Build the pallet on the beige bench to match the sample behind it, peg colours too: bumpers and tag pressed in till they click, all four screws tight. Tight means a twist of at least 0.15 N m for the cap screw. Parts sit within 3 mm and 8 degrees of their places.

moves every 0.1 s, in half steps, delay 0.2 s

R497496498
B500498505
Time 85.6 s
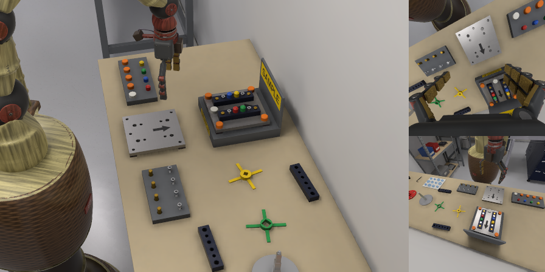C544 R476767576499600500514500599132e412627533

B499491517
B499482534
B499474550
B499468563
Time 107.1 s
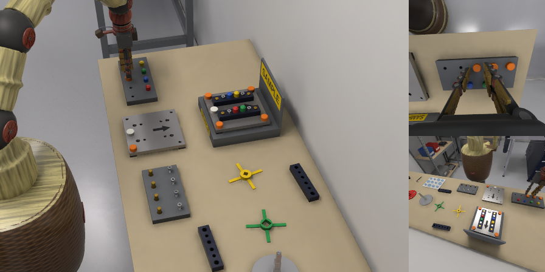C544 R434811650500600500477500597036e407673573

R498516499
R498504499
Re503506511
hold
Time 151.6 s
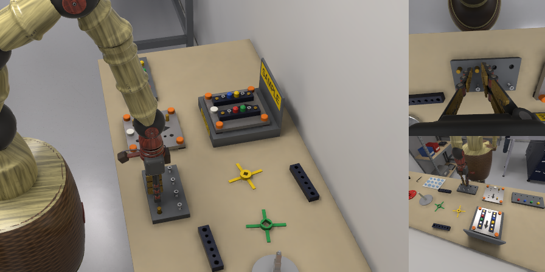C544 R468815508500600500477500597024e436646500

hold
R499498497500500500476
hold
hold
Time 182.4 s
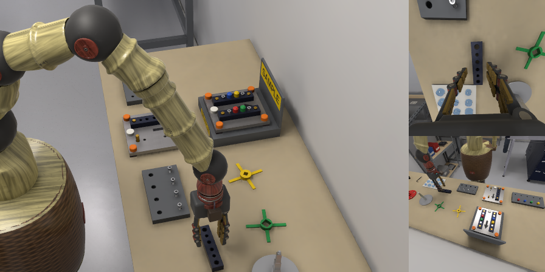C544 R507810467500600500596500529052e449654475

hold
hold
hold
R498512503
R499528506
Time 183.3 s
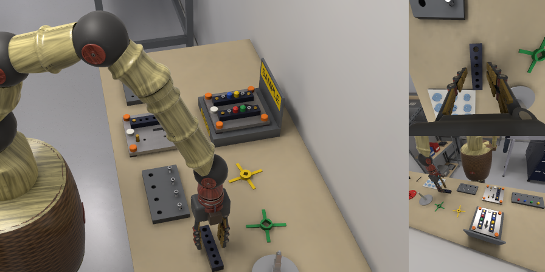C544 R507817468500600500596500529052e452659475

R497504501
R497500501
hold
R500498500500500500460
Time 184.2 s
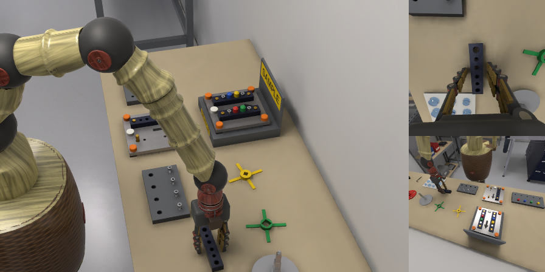C544 R507820468500600500596500529048e454660475

R497496501500500500463
hold
hold
hold
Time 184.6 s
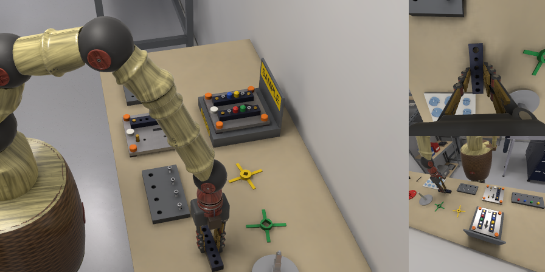C544 R507820468500600500596500529032e454660475

R499494502
R499478502
R499456502
R498436499500494500500
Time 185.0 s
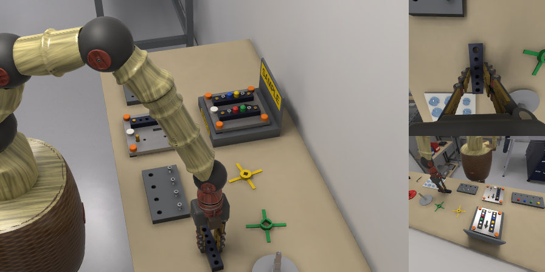C544 R507820468500600500596500529032e453660475

R496422500500486500500
R497404505500476500500
R495388513500470500500
R484392535499466502500
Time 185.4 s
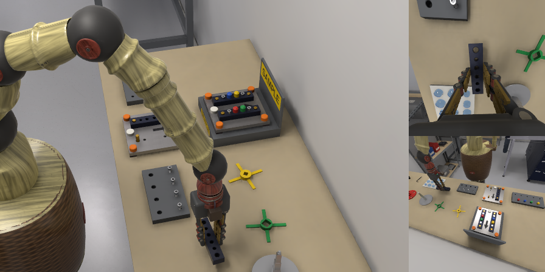C544 R507807468501600500594499535032e445650476

R472406560499466502500
R461440586499466502500
R456466604500464500500
R452488611502464501500
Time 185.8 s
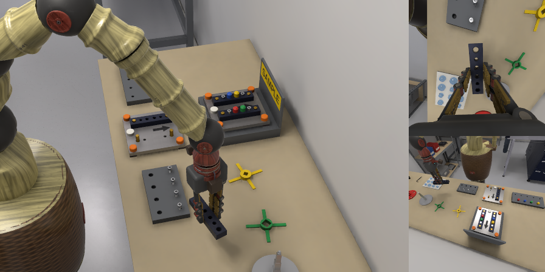C544 R503787476501600499583500556032e432638482

R451494613502464501500
R451496613502466501500
R449496612502466501500
R449498612502464501500
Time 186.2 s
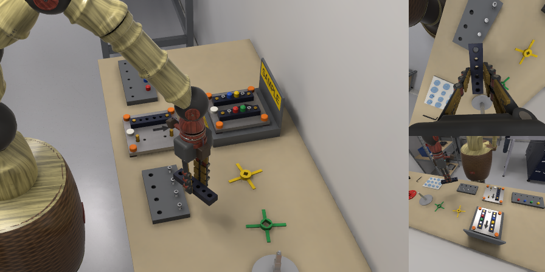C544 R494785498501600499567500575032e425635492

R450498610503464502500
R452498611503466502500
R452498611502466501500
R450498610502464501500
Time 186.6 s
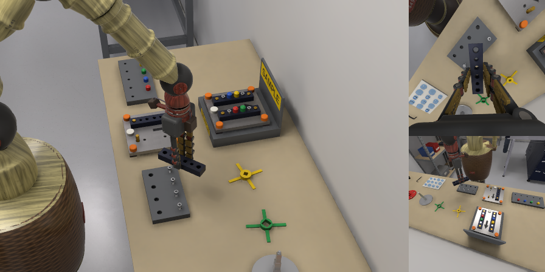C544 R485785521501600499546500589032e421634502

R450496610502464501500
R450496610503466502500
R450498610503466502500
R450506610503464502500
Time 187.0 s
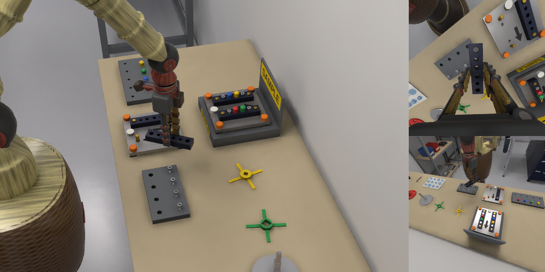C544 R475785544501600499523501597032e417635511

R452516606502464501500
R459546590502464501500
R469572570503466499500
R480582539503472499500
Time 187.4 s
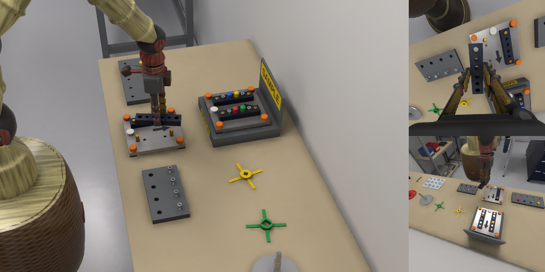C544 R466788566500600499499501600032e416638523

R491572516503478499500
R496550502502484501500
R497530498502490501500
R498512499503494499500
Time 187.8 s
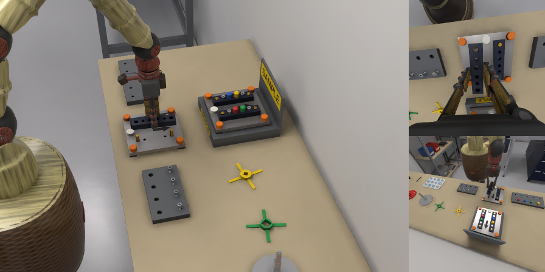C544 R463804573500600499480501598032e422647532

hold
hold
hold
hold
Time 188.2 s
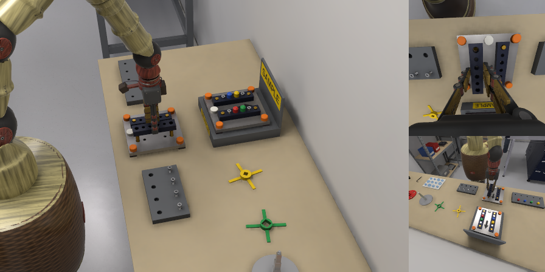C544 R463807573500600501476500597032e423648533

hold
R499494495
hold
hold
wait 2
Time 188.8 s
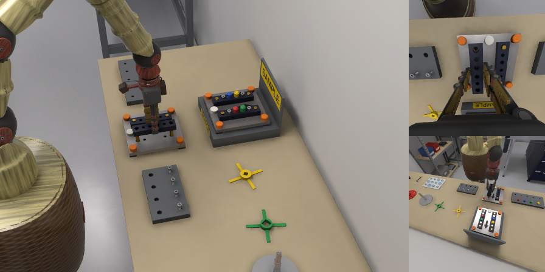C544 R463806573500600501477499597032e423648532

R497504498
R497510498
R498512496
R499508497
R499510497
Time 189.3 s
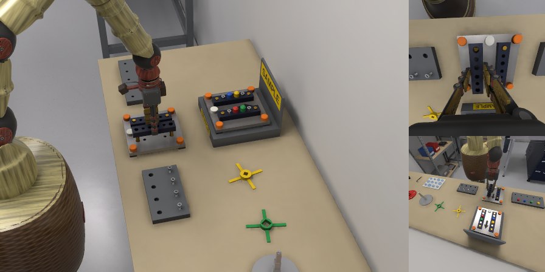C544 R462808573500600500476500597032e423650533

R498512499
R498514499
R498514499
R498514496
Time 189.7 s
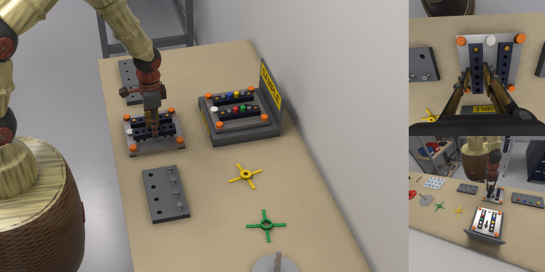C544 R462812573500600500477500597032e425652535

R498514496
R498508496
hold
hold
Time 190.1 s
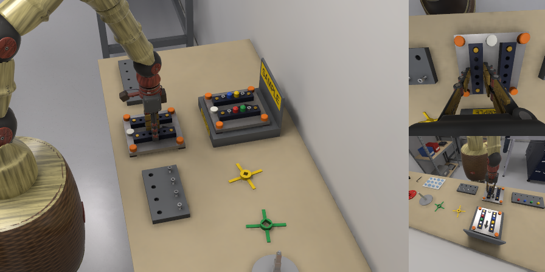C544 R462815573500600500477500597032e426654536

R499500497500500500510
hold
hold
hold
hold
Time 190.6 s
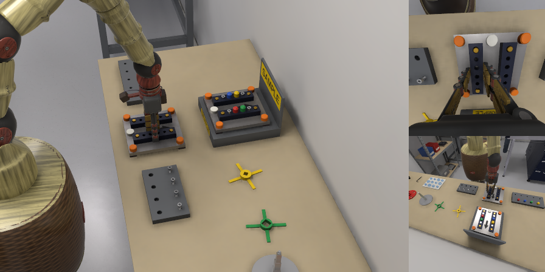C544 R462815573500600500477500597033e426654536

hold
R497486498
R497470498
R501458494500490500482
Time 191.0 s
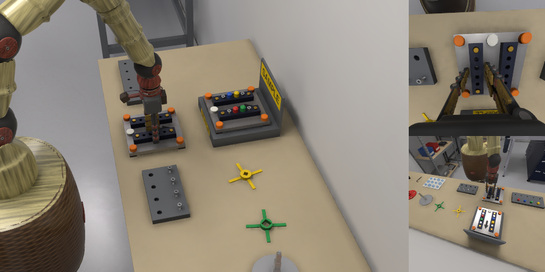C544 R463816573500600500477500597042e426654536

R503456483500472500500
R512462468500450500500
R519470447498428499500
R526480432498412499500
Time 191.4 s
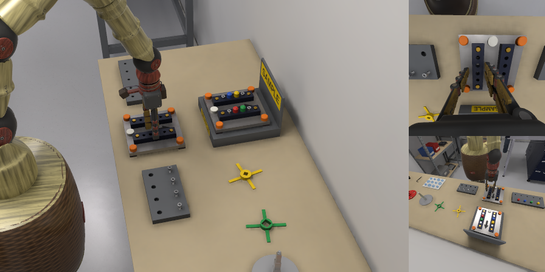C544 R463808571500600501464499593041e424648531

R529488427498408499500
R529494427498406499500
R527498426498406499500
R527500426498406499500
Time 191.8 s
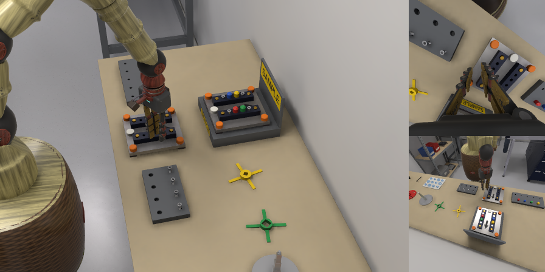C544 R468805558500600501417499556024e426646523

R527502426498406499500
R523508432498414499500
R519512447498428499500
R512516463498448499500
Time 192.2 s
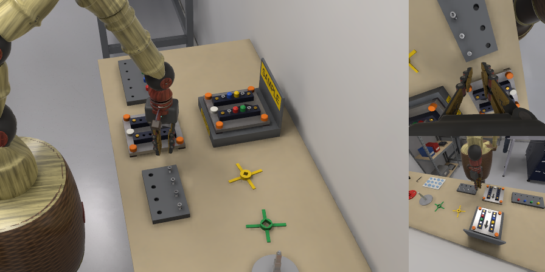C544 R474806543499600501400499493024e430646515

R507514481498466499500
R501510491499482497500
R499502497499492497500
hold
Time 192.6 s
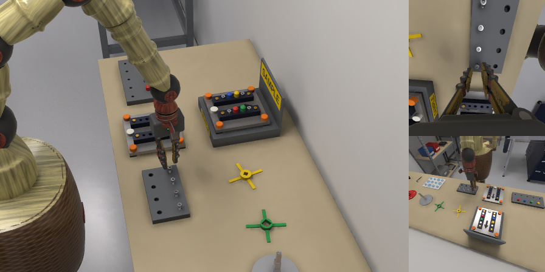C544 R477809537499600500408499460024e433648514

R499496497
hold
R499504497
R499514495
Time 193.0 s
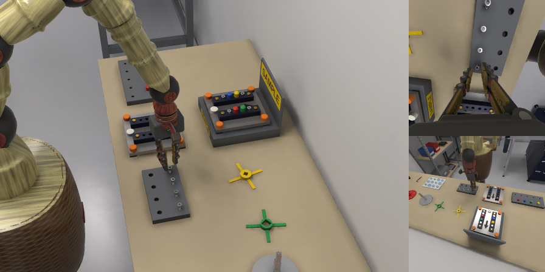C544 R477809537500600500409500459024e433648514

R499520495
R499518495
R499510497500500500476
hold
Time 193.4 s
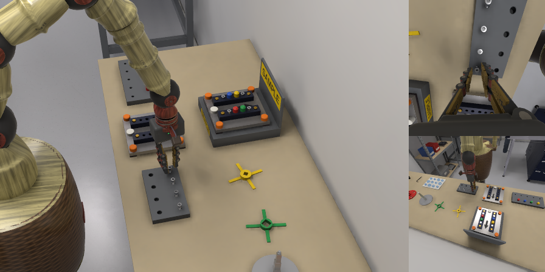C544 R477813536500600500409500459024e435650515

hold
hold
hold
hold
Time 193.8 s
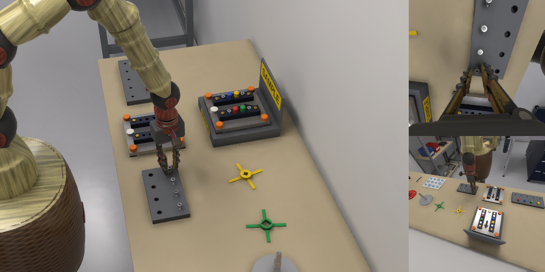C544 R477814536500600500409500459020e435651515

hold
hold
hold
hold
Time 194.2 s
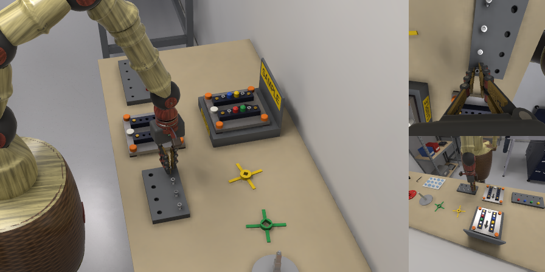C544 R477814536500600500409500459010e435651515

R498488496
R498470496
R498452503500490500500
R495440513500474500500
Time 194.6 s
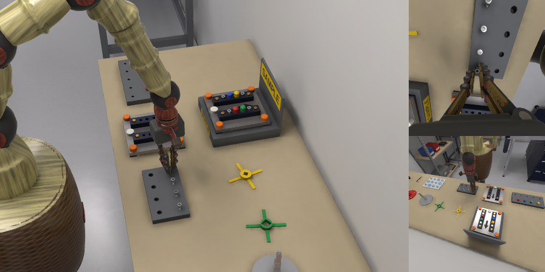C544 R477812536500600500409500459010e434649514

R490440538500450500500
R485448574500426500500
R480464602499412502500
R480482613499408502500
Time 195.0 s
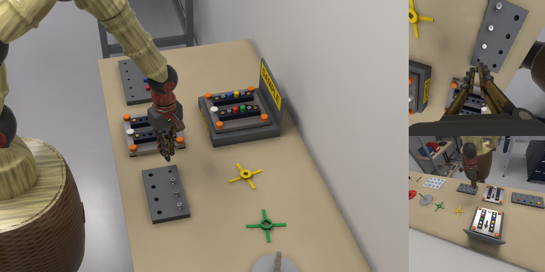C544 R475801544500600500427500431010e426643515

R478494614502406501500
R476498613502406501500
R478496614502406501500
R478500614502408501500
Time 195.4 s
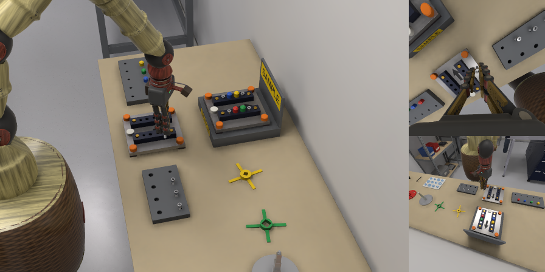C544 R471799568500600498485499401010e424645527

R479508604503416502500
R483514585504430500500
R487518555503448499500
R493518528503466499500
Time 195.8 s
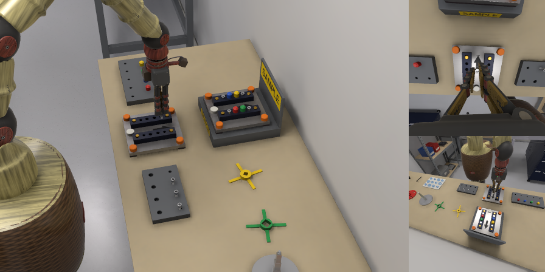C544 R467800589500600499543499410010e423650539

R497514510502480501500
hold
hold
hold
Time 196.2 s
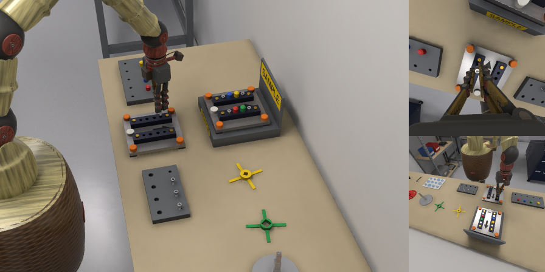C544 R467804594500600499558500418010e423653542

hold
hold
R498502496
R498504496
R498508496
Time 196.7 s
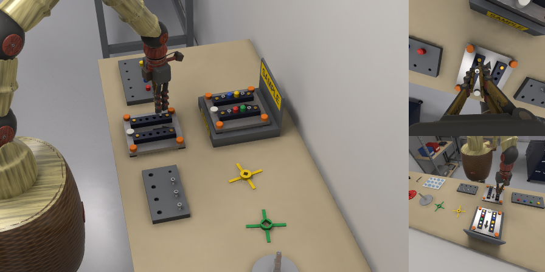C544 R467804593500600499557500418010e423653542

R498506496
R498510496
R498510499
R498512499
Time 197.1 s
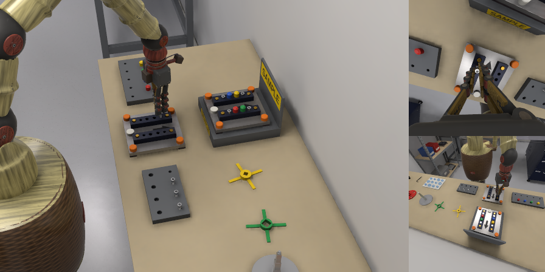C544 R466806593500600499557500418010e424655543

R498512499
R499512497
R501510498
R501504498
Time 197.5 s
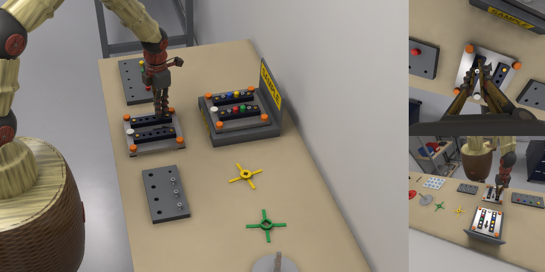C544 R466810593500600499557500418010e425657544

hold
hold
R499500497500550500500
R499500497500598500500
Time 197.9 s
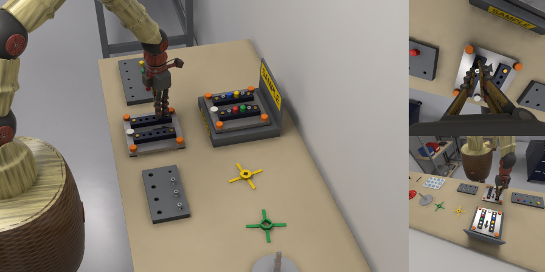C544 R466810593500600500557500418010e425657545

R499500497502624501500
R499500497503626499500
R499500497500628500500
R499500497500628500500
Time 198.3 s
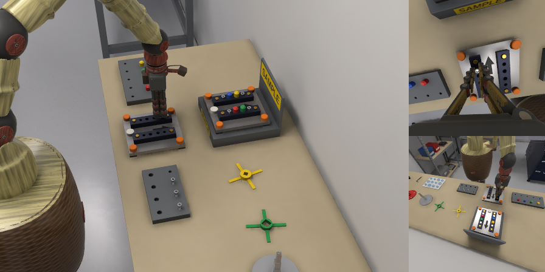C544 R467810594500600500484500401010e425657544

R499500497500628500500
R498500496502626501500
R498500496502626501500
R498500496502628501500
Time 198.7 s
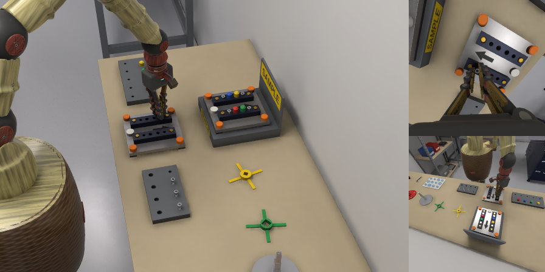C544 R467810593500600500413500450010e425657544

R498500496502628501500
R498500496502628501500
R498500496502626501500
R498500496502626501500
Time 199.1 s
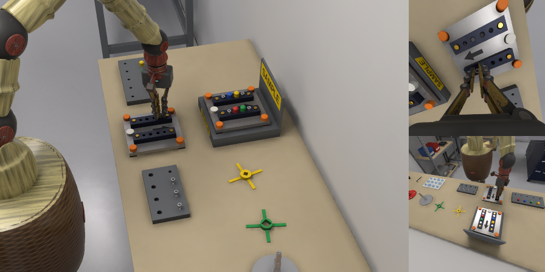C544 R467810593500600500407500536010e425657544

R498500496502628501500
R497500498502628501500
R497500498502626501500
R497500498502626501500
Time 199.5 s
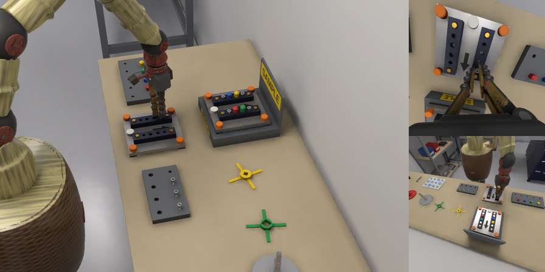C544 R467810593501600500470500595010e425657544

R497498498502628501500
R497498498502628501500
R497498498502626501500
R498498499502626501500
